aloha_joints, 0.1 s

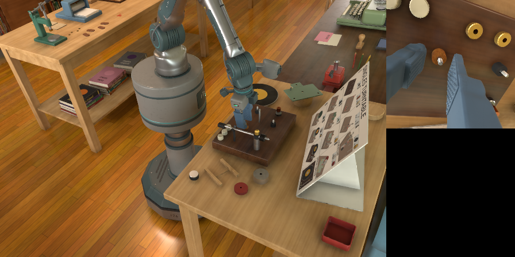R joints 44 32 108 13 45 -35, 417 -325 77, 6 16 -98, 32 93 17, 32. Torso joints 133. Base. Camera 540 -1332 876, -25 73 -63, 97 24 -10
[0.777, 0.553, 1.887, 0.224, 0.784, -0.610, 0.36, 0.133, 0.000, 0.000, 0.000]

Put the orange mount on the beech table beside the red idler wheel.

[0.774, 0.572, 1.888, 0.230, 0.764, -0.614, 0.36, 0.133, 0.000, 0.000, 0.000]
